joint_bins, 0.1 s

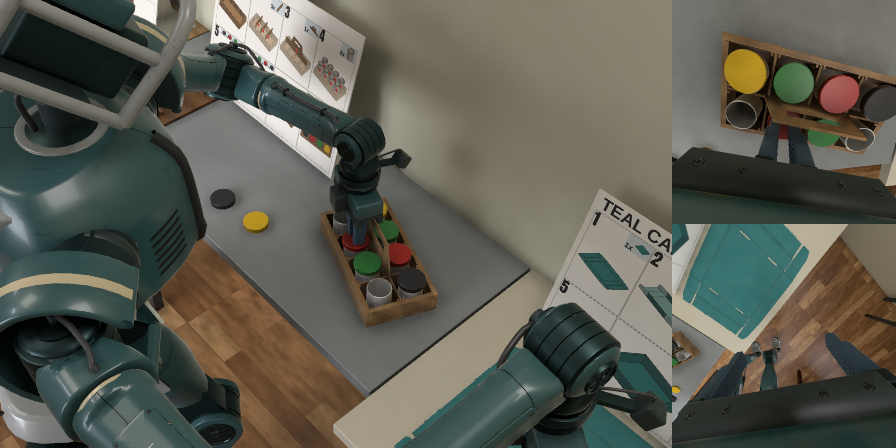R joints 94 55 -75 84 -89 108 -150, 499 -345 343, 0 0 -100, 0 -100 0, 110. L joints 33 49 -49 112 56 -95 63, 387 242 69, 0 0 -100, 25 -97 0, 14. Torso joints 441. Base. Camera 269 -727 1124, 6 68 -73, 100 -8 1

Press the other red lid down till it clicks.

128 128 128 128 128 128 128 255 129 128 128 129 129 127 129 32 128 128 128 128
